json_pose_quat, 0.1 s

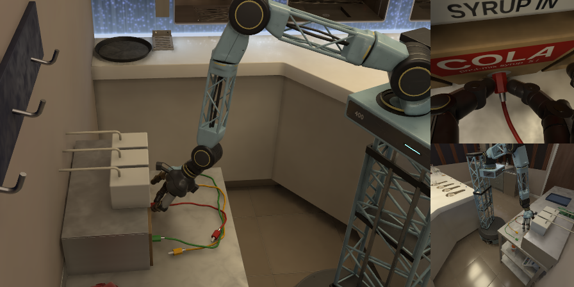R 692 -398 917, 48 -36 -80, -58 -81 2, 14, tips 0 -21 175, 30 95 176, 0 15 176, -30 94 176. Base. Camera 1281 847 2105, -45 -69 -56, -85 52 4
{"arm": {"position": [0.692, -0.398, 0.917], "rotation": [0.104, 0.905, -0.289, 0.296], "gripper": 0.014, "thumb": [0.000, -0.021, 0.175], "index": [0.030, 0.095, 0.176], "middle": [0.000, 0.015, 0.176], "ring": [-0.030, 0.094, 0.176]}, "base": [0.000, 0.000, 0.000]}

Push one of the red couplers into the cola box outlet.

{"arm": {"position": [0.695, -0.400, 0.917], "rotation": [0.106, 0.903, -0.289, 0.300], "gripper": 0.000, "thumb": [0.000, 0.002, 0.165], "middle": [0.000, -0.020, 0.158]}}
